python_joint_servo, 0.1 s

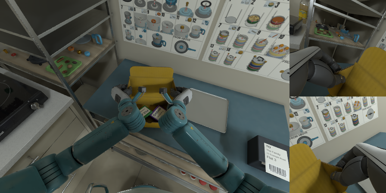R joints 15 11 -42 107 -45 -79 136, 521 -131 154, 82 26 -50, 31 -95 0, 0, tips 15 41 123, 18 53 124, 4 53 124. L joints 26 10 -55 100 -40 -85 143, 530 74 155, 81 -31 -50, -36 -93 0, 0, tips 15 -41 124, 21 -54 125, 3 -52 124. Torso joints 391. Base. Head 0 52. Camera 117 0 620, 62 0 -79, 0 -100 0
right.servo_j([0.269, 0.184, -0.736, 1.861, -0.779, -1.377, 2.369])
right.gripper.move(0.000)
right.move_thumb(0.015, 0.041, 0.123)
right.move_index(0.018, 0.053, 0.124)
right.move_middle(0.004, 0.053, 0.124)
left.servo_j([0.453, 0.173, -0.965, 1.745, -0.702, -1.485, 2.504])
left.gripper.move(0.000)
left.move_thumb(0.015, -0.041, 0.124)
left.move_index(0.021, -0.054, 0.125)
left.move_middle(0.003, -0.052, 0.124)
torso.move(0.391)
base.move(0.000, 0.000, 0.000)
head.move(0.000, 0.908)

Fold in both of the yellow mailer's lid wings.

right.servo_j([0.270, 0.183, -0.738, 1.862, -0.772, -1.369, 2.368])
right.move_thumb(0.017, 0.053, 0.119)
right.move_index(0.019, 0.045, 0.121)
right.move_middle(0.004, 0.048, 0.122)
left.servo_j([0.453, 0.169, -0.967, 1.744, -0.696, -1.482, 2.501])
left.move_thumb(0.015, -0.054, 0.119)
left.move_index(0.021, -0.046, 0.122)
left.move_middle(0.004, -0.047, 0.122)
head.move(0.002, 0.908)
